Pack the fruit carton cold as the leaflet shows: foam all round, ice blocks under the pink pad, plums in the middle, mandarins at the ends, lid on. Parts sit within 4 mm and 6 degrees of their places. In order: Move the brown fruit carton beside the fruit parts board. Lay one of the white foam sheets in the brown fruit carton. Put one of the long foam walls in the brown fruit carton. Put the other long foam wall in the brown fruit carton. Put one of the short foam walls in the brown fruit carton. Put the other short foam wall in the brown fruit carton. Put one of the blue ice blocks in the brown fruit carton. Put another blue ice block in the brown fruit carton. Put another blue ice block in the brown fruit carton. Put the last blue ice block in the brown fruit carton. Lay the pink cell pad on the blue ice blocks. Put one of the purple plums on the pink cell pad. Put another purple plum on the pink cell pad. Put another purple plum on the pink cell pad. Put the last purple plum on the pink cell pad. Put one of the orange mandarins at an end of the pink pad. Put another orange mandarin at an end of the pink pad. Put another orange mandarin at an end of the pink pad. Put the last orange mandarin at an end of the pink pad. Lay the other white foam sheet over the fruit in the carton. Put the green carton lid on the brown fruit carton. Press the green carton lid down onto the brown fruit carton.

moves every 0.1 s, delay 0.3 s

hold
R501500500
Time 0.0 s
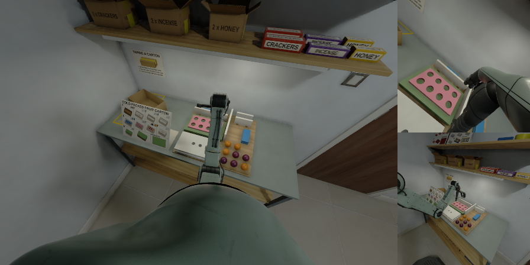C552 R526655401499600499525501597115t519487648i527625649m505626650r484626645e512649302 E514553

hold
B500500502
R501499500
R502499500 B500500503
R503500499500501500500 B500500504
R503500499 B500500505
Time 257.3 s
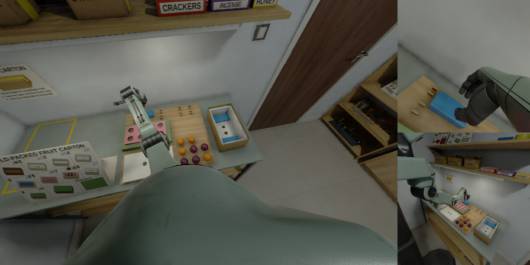C557 R398676417499600501479499598036t519528648i531584649m508584650r487548579e454626314 E488557

R500515501t500488500i500511500m500511500
R500515500t500490500i500509500m500509500
R500515500m500506500
R500515500
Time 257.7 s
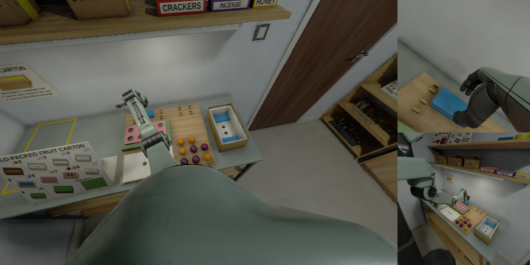C557 R398682417499600501479499598058t519518649i531595650m508595650r487548579e454626314 E488557

R500513500
R500510500
R500505500
R500501500
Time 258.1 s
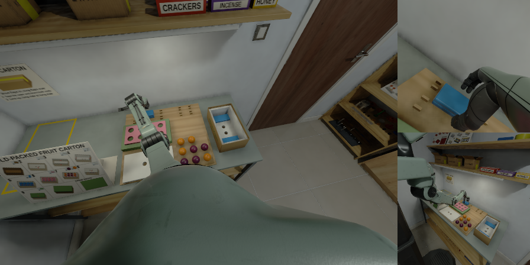C557 R398689418499600501479499598073t519510649i531602650m508603650r487548579e454626314 E488557

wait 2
Rt500504500i500497500m500496500
Rt500508500i500493500m500493500
Rt500511500i500490500m500490500
Rt500503500i500499500m500498500
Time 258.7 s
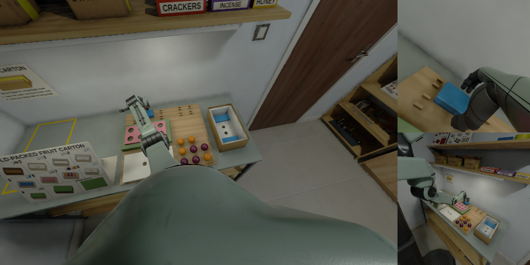C557 R398691418499600501479499598073t519510649i531602650m508603650r487548579e454625314 E488557

Rt501514498i499494499m500493498r500501498
Rt502528494i499487498m499487496r500500496
Rt503537490i499480497m499482495
Rt502527494i499486498m500486497r500500497
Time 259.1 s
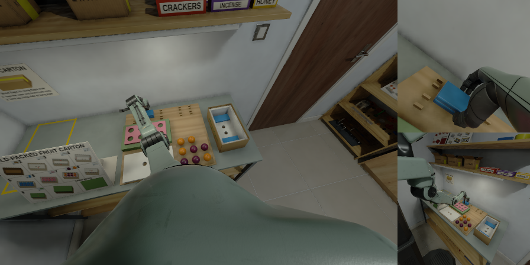C557 R398691418499600501479499598057t519518649i531594650m508594650r487548579e454625314 E488557

Rt502525494i499486498m500486497r500500497
Rt501521496i499488499m500488498r500500497
Rt501517497i499490499m500490498r500501497
Rt500513498i500492499m500492499r500501497
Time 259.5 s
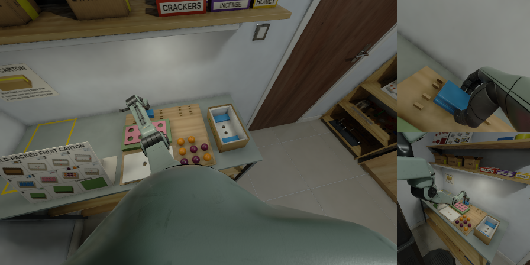C557 R398691418499600501479499598050t520524648i531593650m508593649r487548575e454625314 E488557

Rt500510499i500494499m500494499r500501497
R501498499t500507499i500496499m500496499r500501497
R501493499t500506500i500497500
R502485498t500505499i500498500m499497500r500501498
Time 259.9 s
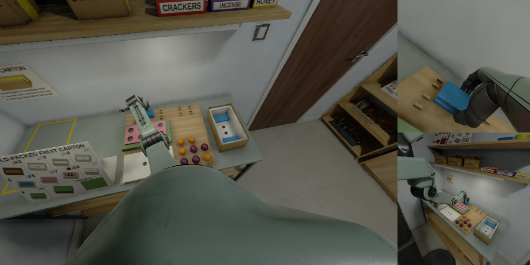C557 R398691418499600501479499598051t520522648i531592650m509592649r487549571e454625314 E488557

R503478497t500507499r500501499
R505472497t501508499i499497500
R508467498t501509499m500496499
R517468496i499496500
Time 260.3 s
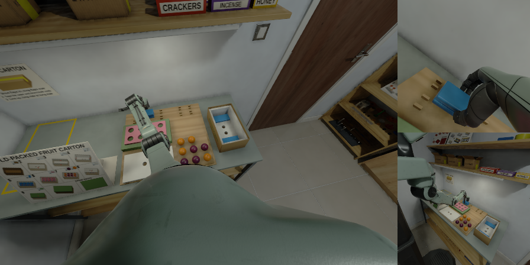C557 R399688417499600501479499598052t519521649i531592650m509592650r487550568e455627313 E488557

R528472492t500510499i500495499m500494499
R538479489t500509499
R546487488
R549492487
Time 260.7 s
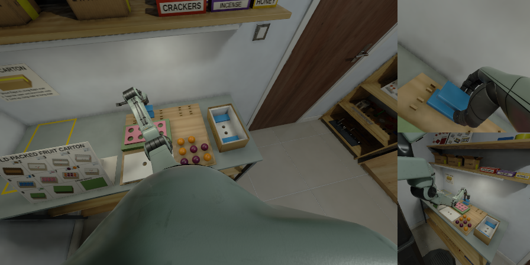C557 R403675416499600502479498598052t520521649i530593650m508592650r487551568e457631312 E488557

R548492487t500508499i500496500m500496499
R547492487t500507499i500497500
R546492488
R547492488
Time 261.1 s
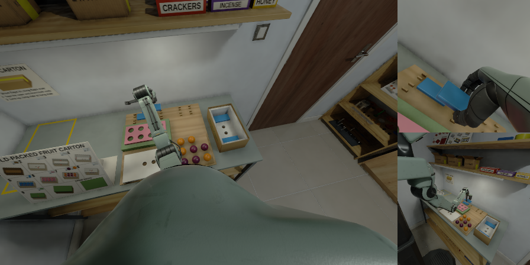C557 R422668410498600502479498598051t520521649i531592650m508592650r487551568e467640306 E488557

R549491487t500507499m500497499r500500501
R549492487
R548493488
R548494489
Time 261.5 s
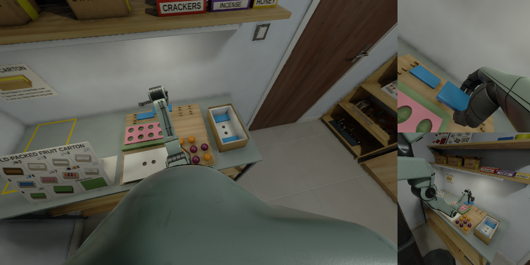C557 R442664405498600502479498598052t520521649i531592650m508592650r487551568e478647301 E488557

R549495488t501509499i499496499m500495499
R549495487r500500499
R548495487
R547494488i500496500
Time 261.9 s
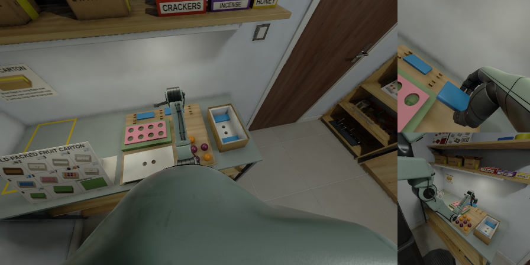C557 R463661399498600502479498598052t520521649i531592650m508592650r487551569e487651297 E488557

R547495488t500510499r500501499
R548496489
R548497490499499499500t500509499
R548498491
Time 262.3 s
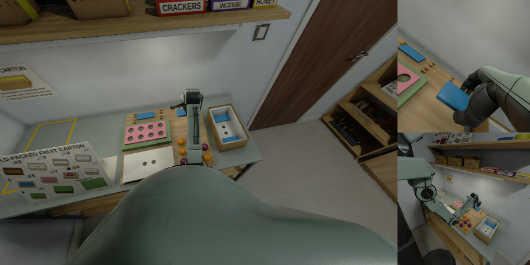C557 R484659393499600502479498598052t520521649i530592650m508592650r487551568e496654293 E488557

R549499491t500507499m500496499
R549500491i500497499r500499501
R549501492t500506499
R550502492m500497499
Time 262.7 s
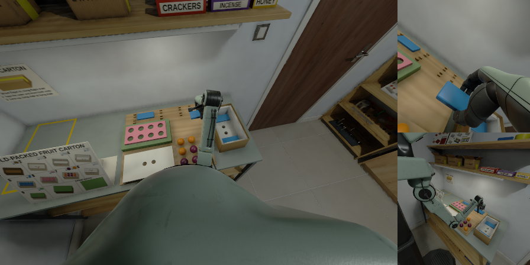C557 R505657388499600501477499597051t520521649i531592650m508592650r487552567e505654292 E488557

R550502491t500508499i499497500m500496499r500500501
R547503491500499499500t501511499i499496500
R541504491t501512499i499495500m500495499r500501500
R532508493
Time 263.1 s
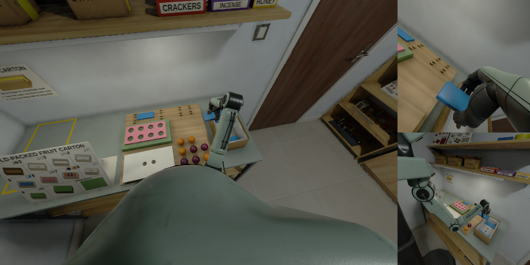C557 R527658385499600501477499597052t520521649i531592649m508592650r487551568e514653290 E488557

R520514496t500510499r500500499
R510517499t500508499i500496500
R503514500t500507499m500496499
R501508500t500506499i500497499
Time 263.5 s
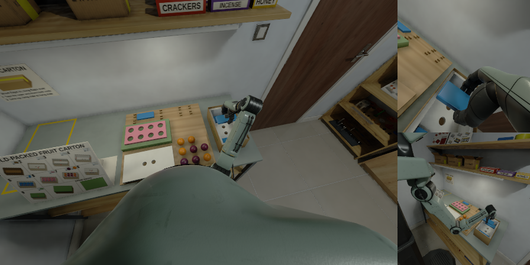C557 R545660381499600501476499597051t520522649i530592650m509592650r487552568e521652289 E488557

Rt500505499m500497499r500499501
Ri500498500r500499502
Rt500508499r500499503
Rt501511499i499496500m500495500r500500501
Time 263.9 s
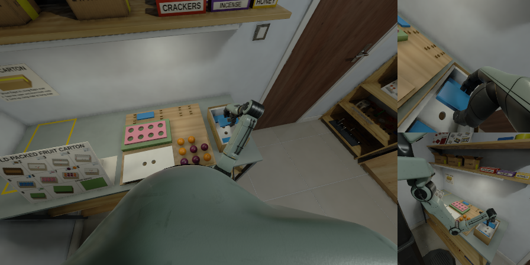C557 R548666381500600501476499597052t520521649i531592650m509592650r487552568e521653287 E488557

R499502499t501512498i499495499m499494499r500501499
R499507499
R500513500t500509499m500495499r500501498
R500517500t500508499i500496500
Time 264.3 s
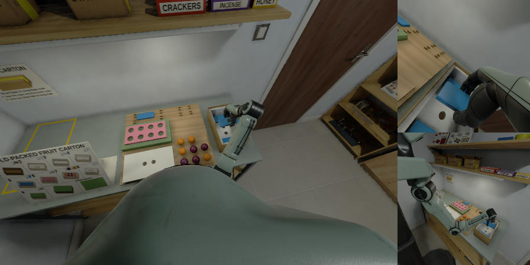C557 R548667381500600501477499597052t520521649i531592650m509592650r487550570e521653287 E488557

R500523500
R500529500t500508499m500496499
R500532500
R500531499t500507499
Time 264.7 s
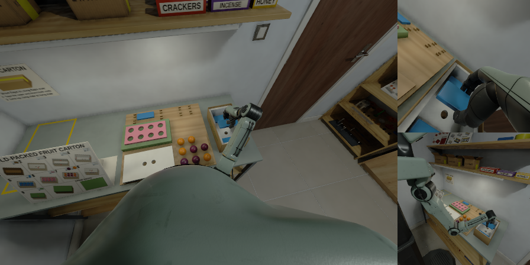C557 R548672380500600501477499597051t520521649i530592650m508592650r487552568e520655285 E488557

R500526499t500506499i500497499r500499501
R500520500m500497499
R499515500r500499502
R499510500t501510499i500496500m500496499r500500501
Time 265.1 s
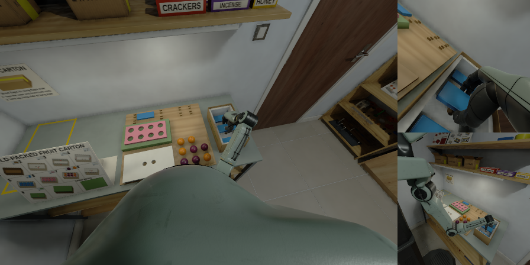C557 R548686380500600500477500597052t520521649i530592650m509592650r487552568e518657281 E488557

R500505501t501512499i499495500m499495499
Rt501513499m499494499r500501499
R500500500t500511499r500501498
Rt500509499i500495499m500495499
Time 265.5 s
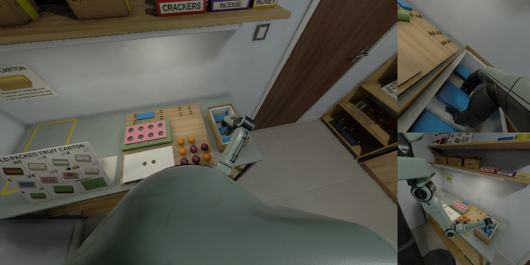C557 R548693380500600501477499597052t520521648i531592650m509592650r487551569e517658279 E488557

Rt500507499i500496499
Rt500504500i500498500m500498500
Rt500501500i500500501m499500500r500500501
Rt501500500i500501500m500501500
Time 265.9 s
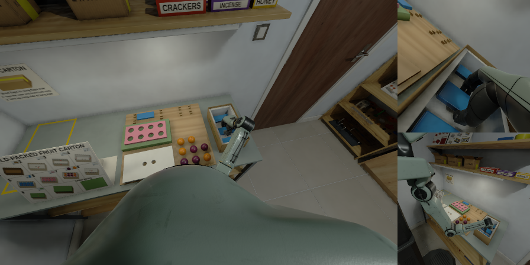C557 R548694381500600501477499597051t520521649i530592650m508592650r487552568e517658279 E488557

Rt500499500
Ri500501500m500501500
Rt500499500i500502500m500501500
Rt500496500i500505500m500504500
Ri500503500
Rt500496500m500502500r500499503
Rr500498506
R500500500499500500500t500499500r500499506
R500499501497500500500r500499506
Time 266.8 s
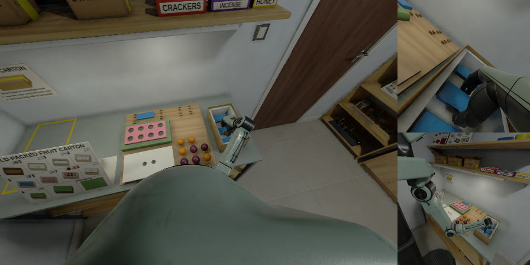C557 R548693381500600501477499597061t520517649i530597650m508597650r487552568e517658279 E488557

R500498502496500499500r500498505
R500498503494500499500r500498504
R499496504492500498500
R499494505491500498500r500500501
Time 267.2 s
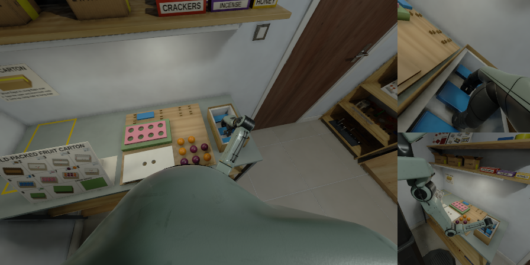C557 R548693381500600499477501597063t520515649i530597650m508597650r487550575e517657280 E488557

R500496504490500498500
R500496504490500498500r500500501
R499496503490500498500
R499497503491500498500
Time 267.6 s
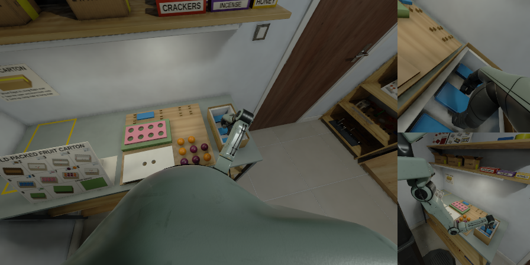C557 R548692382502599488477512596063t520515649i530597650m508597650r487548579e519654286 E488557

R499498502494500498500
R499498501496500498500
R499499499497500499500
R500499497
